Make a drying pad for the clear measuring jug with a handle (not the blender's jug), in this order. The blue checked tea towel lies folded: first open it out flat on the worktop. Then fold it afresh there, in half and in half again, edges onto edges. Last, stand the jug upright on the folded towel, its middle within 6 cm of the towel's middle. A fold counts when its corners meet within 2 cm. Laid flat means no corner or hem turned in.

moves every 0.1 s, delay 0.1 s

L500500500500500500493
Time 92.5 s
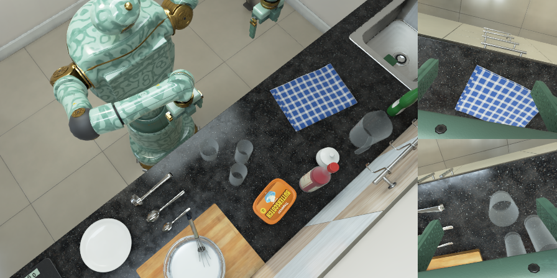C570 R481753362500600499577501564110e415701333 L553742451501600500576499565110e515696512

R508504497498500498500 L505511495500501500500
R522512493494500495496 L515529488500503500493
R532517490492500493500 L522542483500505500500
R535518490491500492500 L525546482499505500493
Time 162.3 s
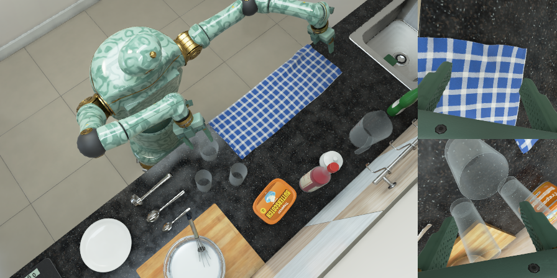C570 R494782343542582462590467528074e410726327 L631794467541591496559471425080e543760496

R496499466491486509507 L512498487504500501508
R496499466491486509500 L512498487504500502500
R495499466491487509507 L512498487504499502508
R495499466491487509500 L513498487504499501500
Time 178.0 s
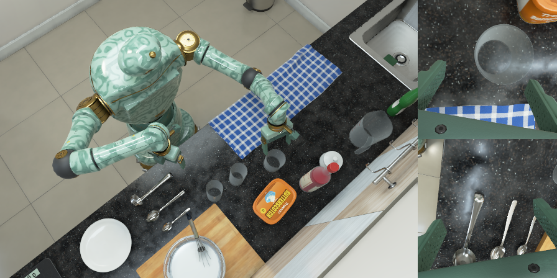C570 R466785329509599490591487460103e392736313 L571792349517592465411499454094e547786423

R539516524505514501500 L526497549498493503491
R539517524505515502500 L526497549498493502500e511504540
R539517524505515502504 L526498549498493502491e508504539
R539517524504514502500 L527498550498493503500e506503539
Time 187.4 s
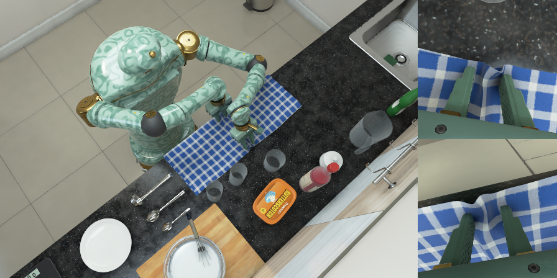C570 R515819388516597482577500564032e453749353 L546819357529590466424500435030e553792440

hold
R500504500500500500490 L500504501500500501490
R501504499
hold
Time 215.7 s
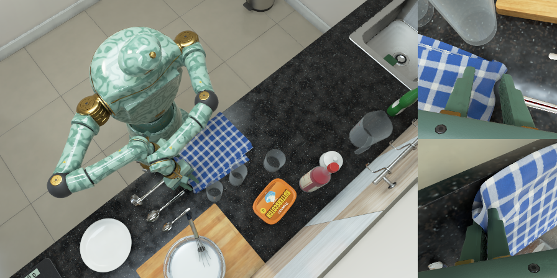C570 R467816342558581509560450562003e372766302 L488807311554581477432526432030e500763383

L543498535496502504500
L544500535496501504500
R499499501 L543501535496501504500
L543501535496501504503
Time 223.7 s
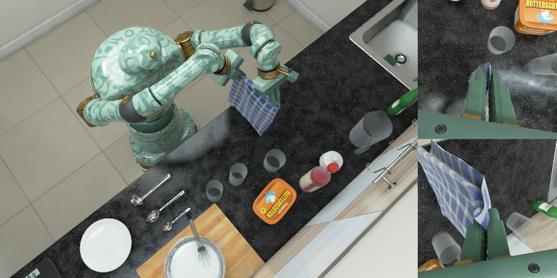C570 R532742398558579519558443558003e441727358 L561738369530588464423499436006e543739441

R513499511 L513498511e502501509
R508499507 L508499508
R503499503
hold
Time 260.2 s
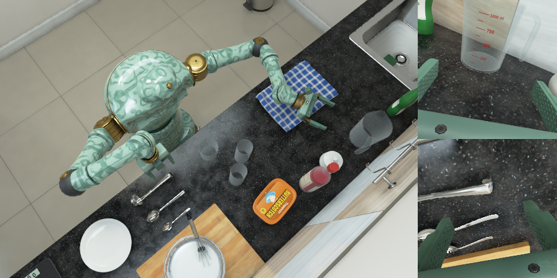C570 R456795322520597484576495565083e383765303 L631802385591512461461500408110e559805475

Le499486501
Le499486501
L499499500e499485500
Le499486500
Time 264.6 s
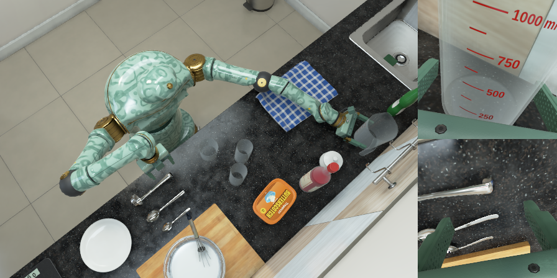C570 R456795322520597484576495565083e383765303 L673809368591516461461501408110e560798424

hold
hold
L500498500499500500460
L500498500499500500490
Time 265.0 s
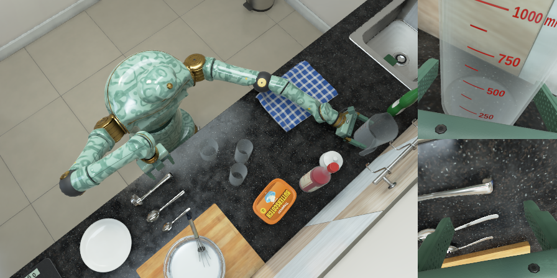C570 R456795322520597484576495565083e383765303 L673809368591516462461501408110e560798424

L499498501500500500490e502504503
L499497501500499500490
L500496502
L499496500500500499500
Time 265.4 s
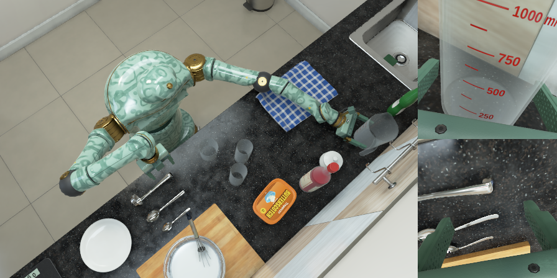C570 R456795322520597484576495565083e383765303 L673809368591517462461500408109e560799424

hold
hold
hold
L498496501
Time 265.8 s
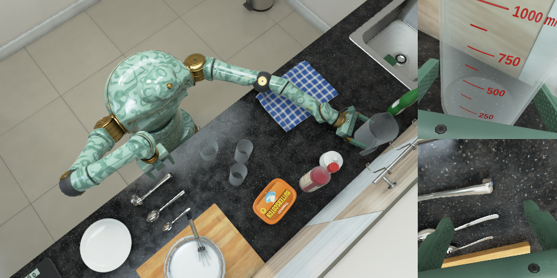C570 R456795322520597484576495565083e383765303 L673808368591516462462500408109e560799424

L496492502
L495490503
L495490502
hold
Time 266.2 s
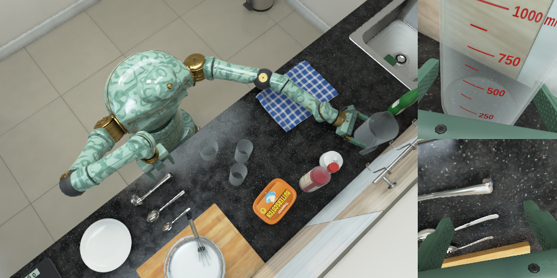C570 R456795322520597484576495565083e383765303 L672806368591516462462500408109e560796428

L498497501
hold
hold
hold
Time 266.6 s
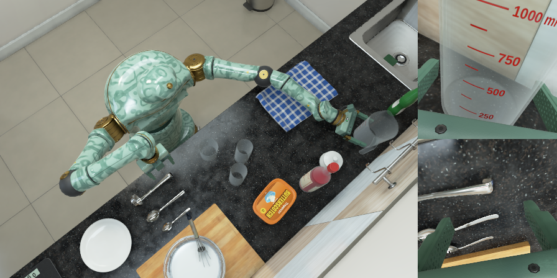C570 R456795322520597484576495565083e383765303 L671805369591516462462501408109e561795430

hold
L489497505
L478494510
L471491515499501500500
L469493518500502500500
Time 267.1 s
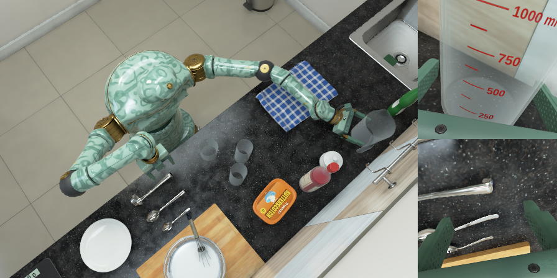C570 R456795322520597484576495565083e383765303 L667805371591516463462501407109e562793438

L466495523500504500500
L464497527500505500500
L463497530499505500500
L463498530500505500500
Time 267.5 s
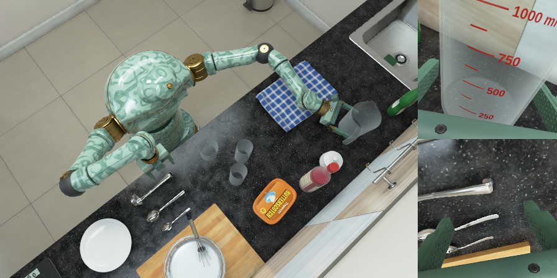C570 R456795322520597484576495565083e383765303 L654803379590516459458500409109e561793460

L463498530500505500500
L463498530500505500500
L464498530499504499500
L464498530499504499500
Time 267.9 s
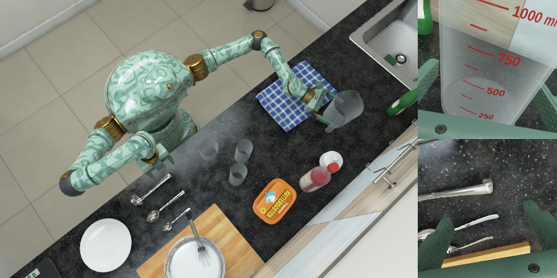C570 R456795322520597484576495565083e383765303 L638803392587516453452500412109e556799481

L463498530500505499500
L463498530500505499500
L463498530500505499500e472528532
L463499530499505499500
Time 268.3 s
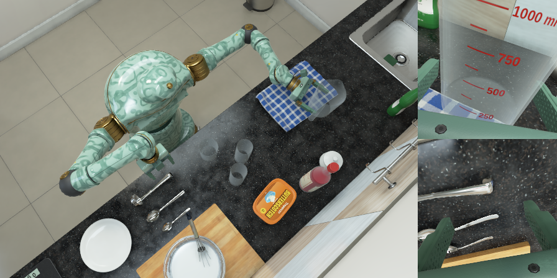C570 R456795322520597484576495565083e383765303 L623803404584515447447500415109e546808497

L464499529499504499500
L467500527500503499500e469523523
L473502522500503500500e472519519
L479505516e477514514
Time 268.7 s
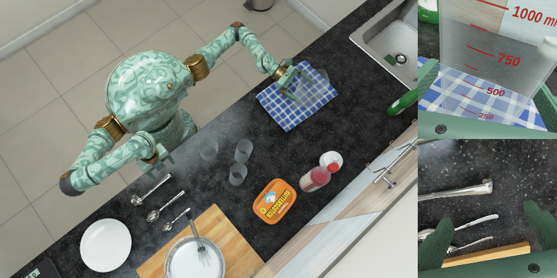C570 R456795322520597484576495565083e383765303 L608803416581514443442500418109e533820508

L485507511e483511509
L489507508
L494508504
L498508502
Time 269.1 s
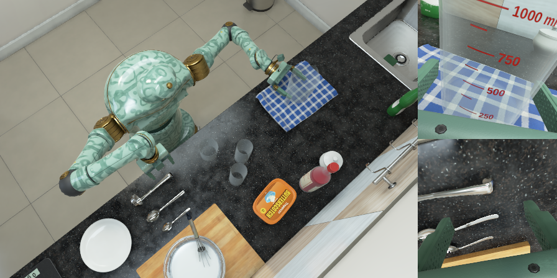C570 R456795322520597484576495565083e383765303 L601806421580514441441500419109e525825512

hold
hold
L499499500
hold
hold
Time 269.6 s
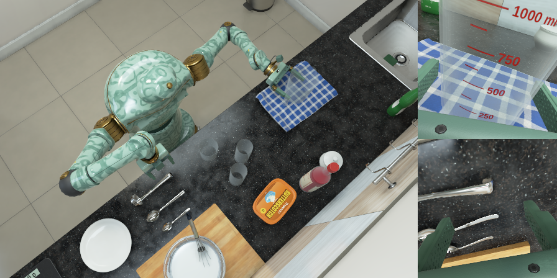C570 R456795322520597484576495565083e383765303 L601808421580514441441500420109e524825513

L500500500
L500501501
L499500501
L498499501500500500510
hold
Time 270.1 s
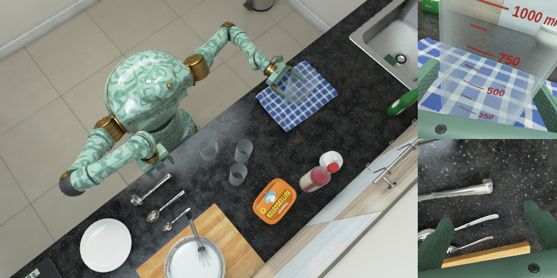C570 R456795322520597484576495565083e383765303 L601809421580514441441500420109e524825513

L498498502
L492497507
L485496512
L481496514e480507509
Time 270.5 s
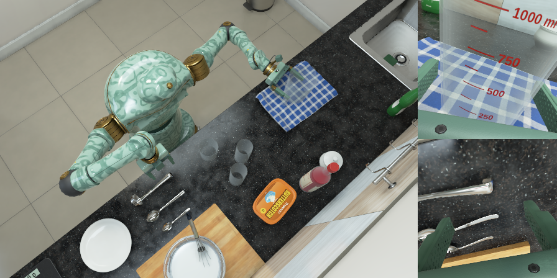C570 R456795322520597484576495565083e383765303 L599808422580514441441500420110e522826514

L481496514e480508507
L482495513e481506506
L484490514501500501500
L487477515504499504500
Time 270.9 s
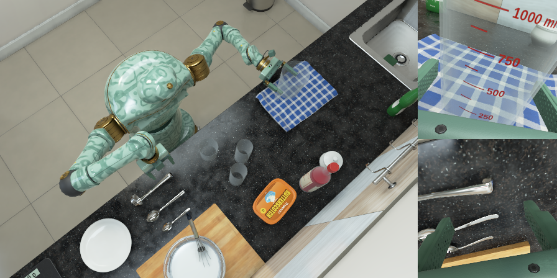C570 R456795322520597484576495565083e383765303 L591807428580514441441500420110e514828517

Re499500500 L491464515506499508500e507470504
L494455514507500510500e518467499
L495452514508500510500e525467494
L496452513508500510500e530465488
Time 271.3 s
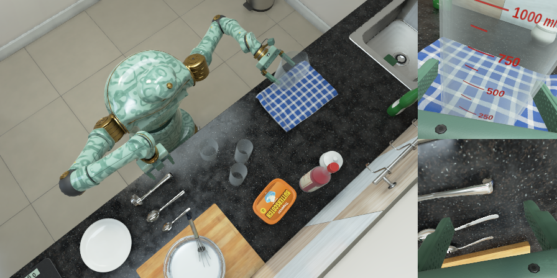C570 R456795322520597484576495565083e383765303 L587794434578526443441500419110e515818519

L496451513508500510500e533466484
L495452513508500510500e538469477
L496455512507500510500
L498470508504500506500
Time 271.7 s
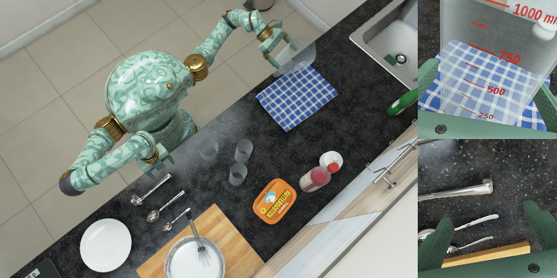C570 R456795322520597484576495565083e383765303 L585774440572544447441501419110e528804513

L500488503
hold
hold
L499498500500500500500
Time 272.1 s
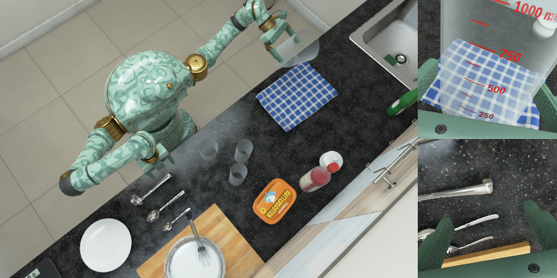C570 R456795322520597484576495565083e383765303 L584767442570550449441500419110e535800507

hold
L500499500500500500490
L501499500500500500490
L501499499500500500490
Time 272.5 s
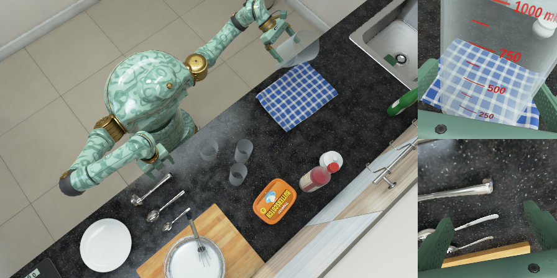C570 R456795322520597484576495565083e382765303 L584767442570551449441500420110e536800507

hold
L500499498
L501499498
L503504495498500498500
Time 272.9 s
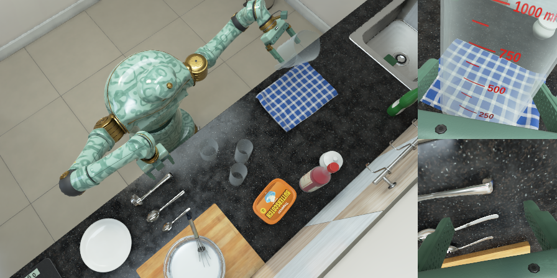C570 R456795322520597484576495565083e383765303 L585767441569551449441500419109e537800506

L507515490494500493500
L511524485492500490500
L512528484491500489500
L512528483491500488500
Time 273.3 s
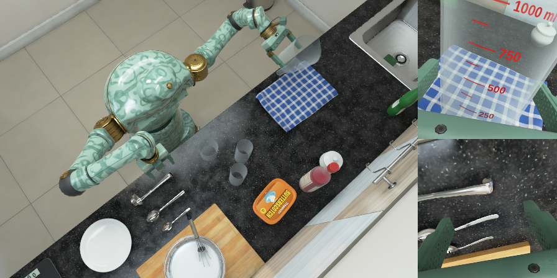C570 R456795322520597484576495565083e382765303 L588773437573542447441500419109e531803511

L511528483491501488500
L510528483491501489500e486520508
L511528483491501489500e491520504
L510526484492500490500e495517502
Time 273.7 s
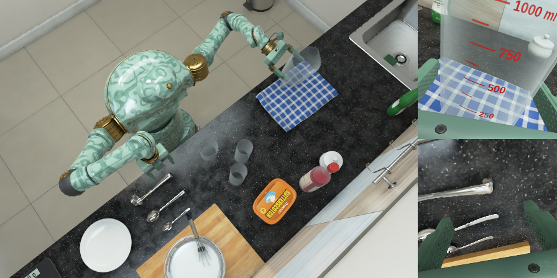C570 R456795322520597484576495565083e382765303 L594785430579523443441500419109e523811516

L508524487494500493500e498513500
L505522490497501496500e500511499
L505521492499501498500
L505520493
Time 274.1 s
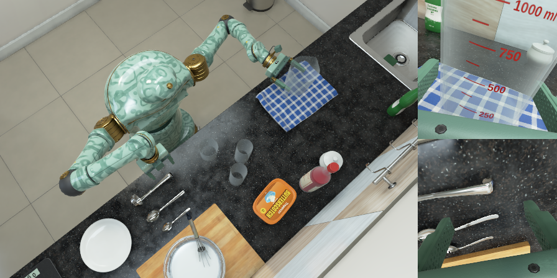C570 R456795322520597484576495565083e383765303 L598796424580509441441500419109e522817516

L505520493
L504516495
L501508498
hold
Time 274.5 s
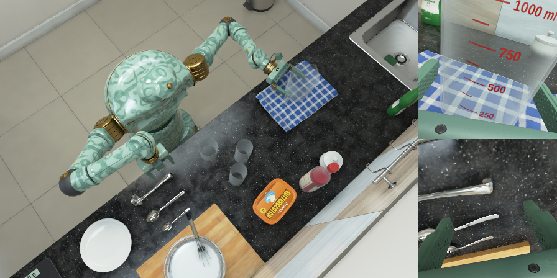C570 R456795322520597484576495565083e382765303 L600804421580508441441500419109e523818515

L499499500
hold
hold
L500502501
